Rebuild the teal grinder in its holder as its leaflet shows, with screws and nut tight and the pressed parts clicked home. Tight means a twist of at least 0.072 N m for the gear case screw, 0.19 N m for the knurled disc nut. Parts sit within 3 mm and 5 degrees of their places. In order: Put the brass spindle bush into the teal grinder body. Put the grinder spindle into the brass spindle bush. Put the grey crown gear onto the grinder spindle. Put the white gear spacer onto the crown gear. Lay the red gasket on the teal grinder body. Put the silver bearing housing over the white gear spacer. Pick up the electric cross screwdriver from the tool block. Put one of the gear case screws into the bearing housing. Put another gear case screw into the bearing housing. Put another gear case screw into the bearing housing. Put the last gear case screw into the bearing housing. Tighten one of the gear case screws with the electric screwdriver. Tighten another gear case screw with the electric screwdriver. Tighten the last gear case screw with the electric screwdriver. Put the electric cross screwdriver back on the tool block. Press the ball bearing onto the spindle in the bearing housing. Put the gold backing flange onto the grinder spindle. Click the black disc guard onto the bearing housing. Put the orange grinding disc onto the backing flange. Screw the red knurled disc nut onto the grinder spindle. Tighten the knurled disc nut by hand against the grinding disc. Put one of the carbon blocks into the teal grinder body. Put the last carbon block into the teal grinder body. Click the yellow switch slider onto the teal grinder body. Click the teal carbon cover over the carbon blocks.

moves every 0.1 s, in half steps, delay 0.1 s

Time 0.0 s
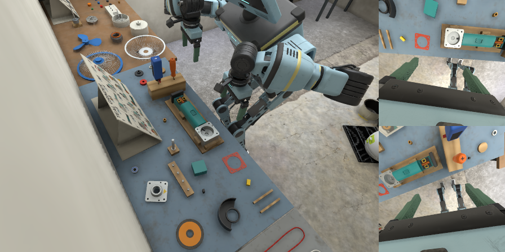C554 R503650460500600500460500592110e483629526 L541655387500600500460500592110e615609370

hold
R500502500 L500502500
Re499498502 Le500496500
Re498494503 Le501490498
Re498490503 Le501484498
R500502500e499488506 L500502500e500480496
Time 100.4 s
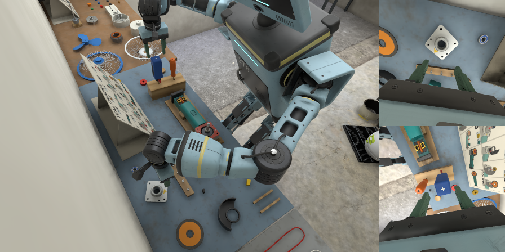C554 R465654462501600500410500457061e478619535 L478694333500600501454499589064e555632319

L477534476499510502503
L483532481
L485528487500502500496
L488520493
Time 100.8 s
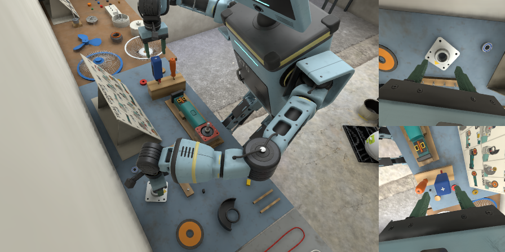C554 R465654462501600500410500457061e478619535 L474701328500600501460499592067e550635323

L493512496
L497504498
hold
hold
hold
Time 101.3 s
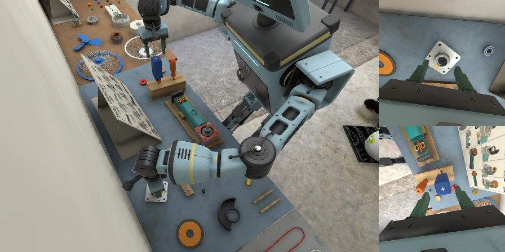C554 R465654462501600500410500457061e478619535 L472703327500600501460499592063e548637325

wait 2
L500504500500500500503
L502510501500500500494
L501518503
L499524502500500500495
L500528500
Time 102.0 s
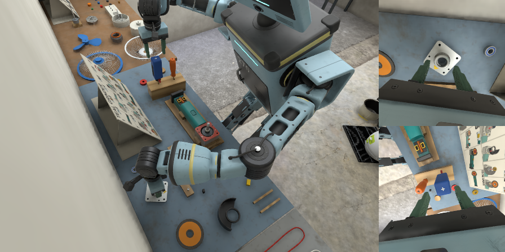C554 R465654462501600500410500457061e478619535 L472705327500600501460499592057e548638325

L500526500
L500518500
L500512500
hold
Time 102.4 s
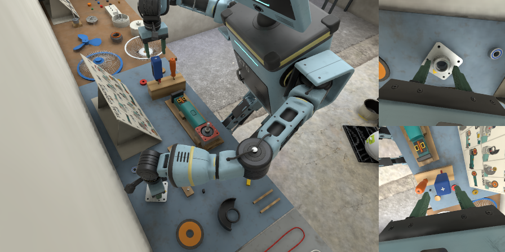C554 R465654462501600500410500457061e478619535 L472710327500600501460499592054e548640326

L500502500500500500503
hold
L500500500500500500495
hold
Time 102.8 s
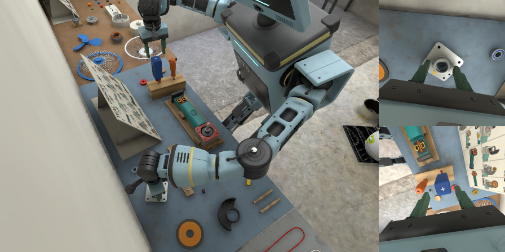C554 R465654462501600500410500457061e478619535 L472711327500600501460499592057e548641326

hold
L500500500500500500460
L500500500500500500460
L500500500500500500460
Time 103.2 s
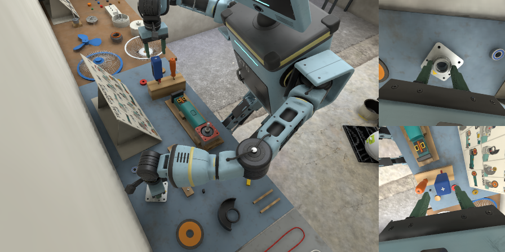C554 R465654462501600500410500457061e478619535 L472711327500600501460499592042e548641326

L500500500500500500490
L500500500500500500490
L500500500500500500490
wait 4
L500496500
L500490500
L502478501500498500500
L503470504500496500500
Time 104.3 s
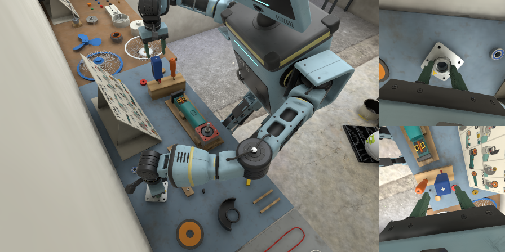C554 R465654462501600500410500457061e478619535 L472711327500600501460499592041e548640326

L505460507500492500500
L510452510500486500500
L519446515500478500500
L525446521500470500500
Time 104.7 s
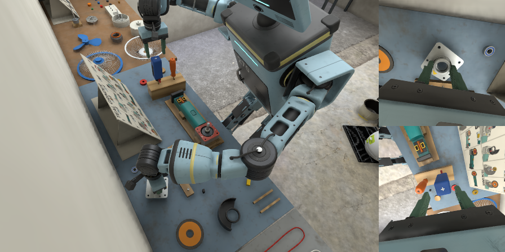C554 R464654462501600500410500457061e478619535 L473704328500600500456500590041e550637323

L527446525500466500500
L529448526500464500500
L530456528502464501500
L531464531503464499500e521478487
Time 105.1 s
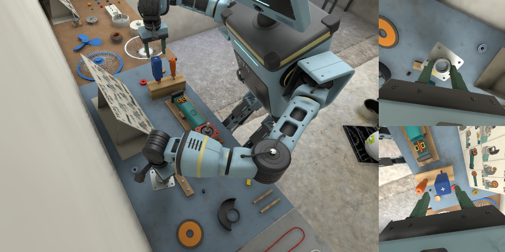C554 R465654462501600500410500457061e478619535 L479691334499600500434500576041e555631319

L533470535501462498500
L531474538500462500500
L533484539501462498500
L531484538501464498500
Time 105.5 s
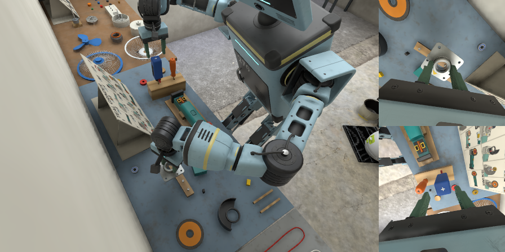C554 R465655462501600500410501457061e478619535 L486684341499600500416499554041e560628316

L529486539500464500500
L529486539500462500500
L528486541500462500500
L528486541500464500500
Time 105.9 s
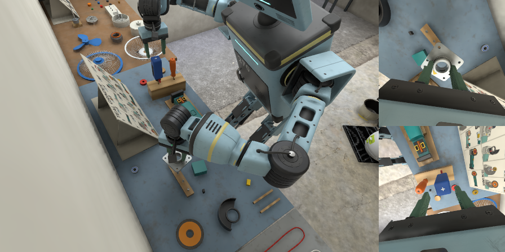C554 R465654462501600500410500457061e478619535 L493681349499600500404499529041e562626315

L529486542501464498500
L530488540501462498500e501488498
L530488540500462500500
L530488540500464500500
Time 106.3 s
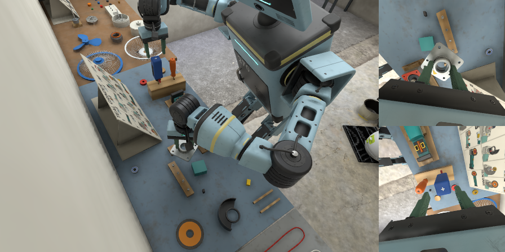C554 R464654462501600500410500457061e478619535 L499679358500600500400500502041e562625314

L529484539500464500500
L530490540501462498500
L529492542500462500500
L531494543500462500500
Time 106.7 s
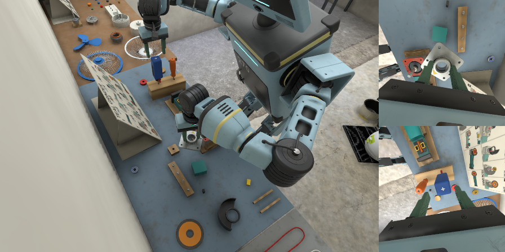C554 R465654462501600500410500457061e478619535 L506676367500600500403500474041e562623314

L531496543500464500500
L529498542500464500500
L528500543500462500500
L528500543501462498500e485490510
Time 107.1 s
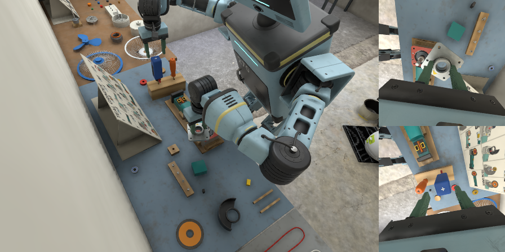C554 R465654462501600500410500457061e478619535 L512675375500600500412499452041e560623316

L530500544501464498500
L531502543500464500500
L530508537500468500500
L523510529500474500500
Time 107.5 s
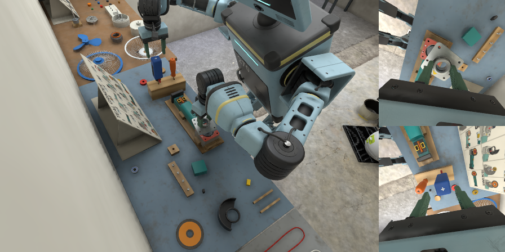C554 R465654462501600500410500457061e478619535 L519676385500600500432500427041e556621318

L516510520500482500500
L510510515500488500500
L505508507
L503506504501498498500
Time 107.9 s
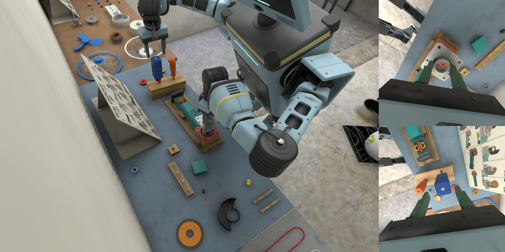C554 R465654462501600500410500457061e478619535 L523678390500600499443499418041e554622320

L500502500
hold
hold
hold
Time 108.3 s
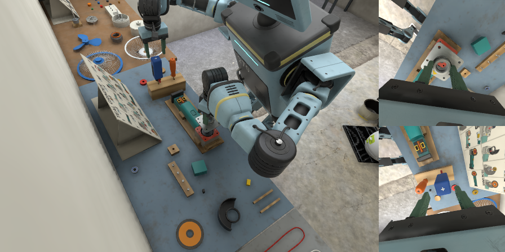C554 R465654462501600500410500457061e478619535 L523679391501600500444500417041e554623320

L500502500
L500504500
L500510500
L500514500
L502516501
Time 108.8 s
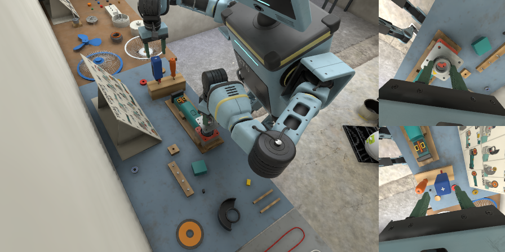C554 R465654462501600500410500457061e478619535 L523681391501600500444500417041e554623320

L502518501
L500518500
L498518499501500503500
L500518500
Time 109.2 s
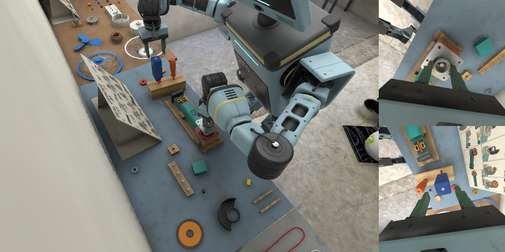C554 R465654462501600500410500457061e478619535 L523685391500600500444500417041e553626320

L500518500500500500500
L500516500
L499514502
L500512500
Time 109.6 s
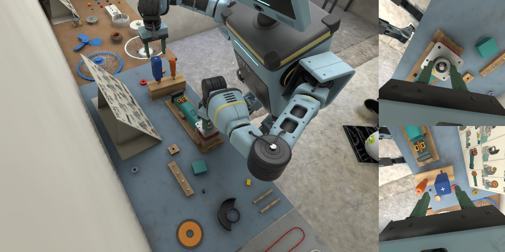C554 R465654462501600500410500457061e478619535 L523689391500600500444500417041e553628320

L500506500
L500502500
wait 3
L500500500
hold
L500502500
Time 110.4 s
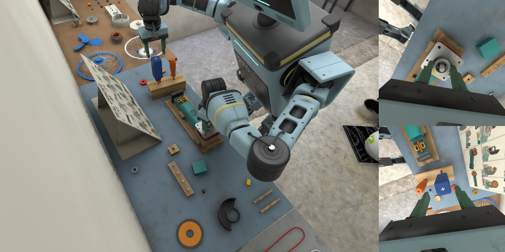C554 R465654462501600500410500457061e478619535 L523690391500600500444500417041e553629320

L501504498
L501504498
L501504498e500496500
L500506500
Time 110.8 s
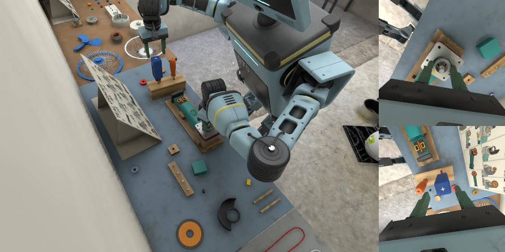C554 R465654462501600500410500457061e478619535 L523691391500600500444500417041e554630320

L500506500
L500506500
L500506500
L500506500
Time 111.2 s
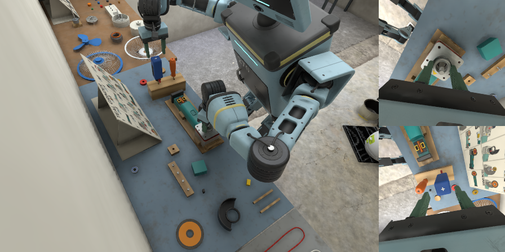C554 R465654462501600500410500457061e478619535 L523692391500600500444500417041e553630320

L500506500
L500506500
L500506500
L500508500
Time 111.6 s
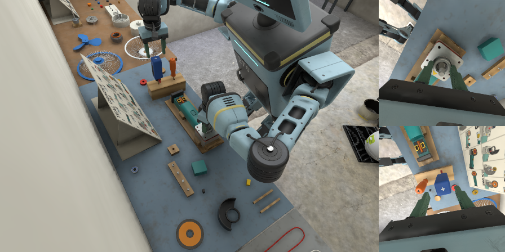C554 R465654462501600500410500457061e478619535 L523694391500600500444500417041e553631320

L500500500
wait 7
L500498500
hold
hold
L501500498
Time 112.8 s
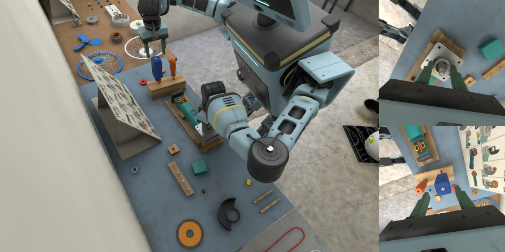C554 R465654462501600500410500457061e478619535 L523694391500600500444500417041e553631320

hold
L500502500
L500502500
L500504500
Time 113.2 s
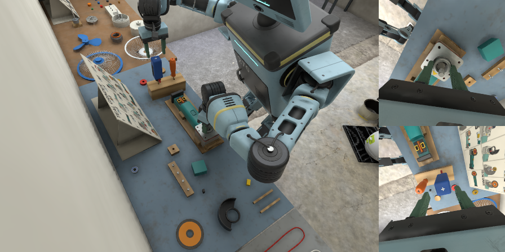C554 R465654462501600500410500457061e478619535 L523694390500600500444500417041e554631320

L500504500
L500502500
L500502500
L498502499
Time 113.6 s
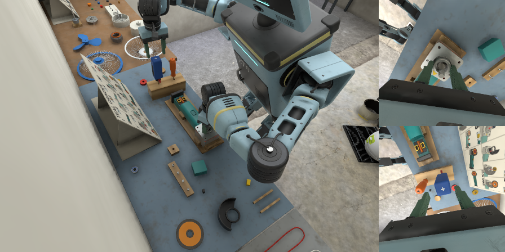C554 R465654462501600500410500457061e478619535 L523695390500600500444500417041e554631320

L498502499
L498504499
hold
L498504499
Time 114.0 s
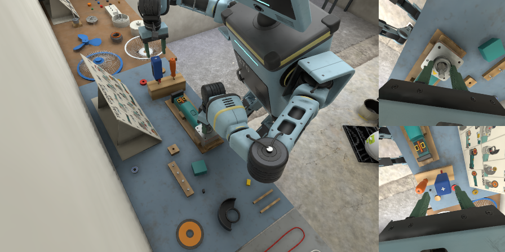C554 R465654462501600500410500457061e478619535 L523695390500600500444500417041e554632320

hold
L498506499
hold
L498500499500500500500
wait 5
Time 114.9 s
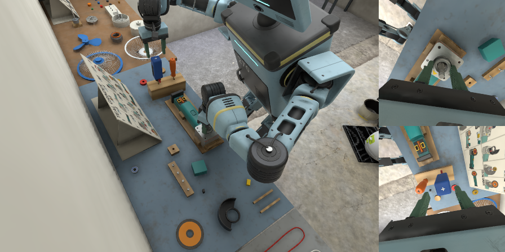C554 R465654462501600500410500457061e478619535 L523695390500600499444499417041e553632320

hold
L500504500
L500510500
L500514500
L500516500
L500518500
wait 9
L500516500
L498512499
L498508499
L498506499
L498504499501500498515
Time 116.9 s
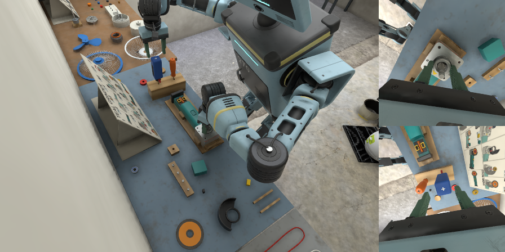C554 R465654462501600500410500457061e478619535 L523695390500600499444499417041e553632320

hold
L500504500
hold
hold
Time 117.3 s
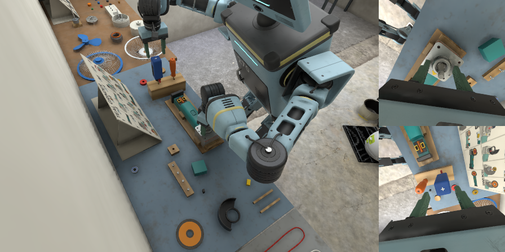C554 R464654462501600500410500457061e478619535 L523696390500600500444500417056e553632320

hold
hold
L500494500
L501486498
L500474500
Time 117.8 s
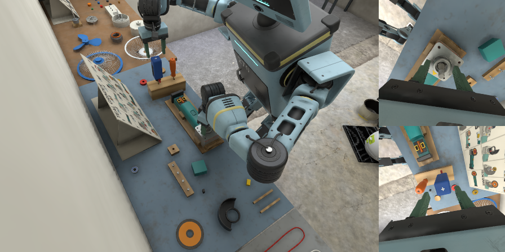C554 R465654462501600500410500457061e478619535 L523695390500600500444500417056e553632320

L500464500
L499454497500504500500
L499450493500506500500
L501456489500512500500
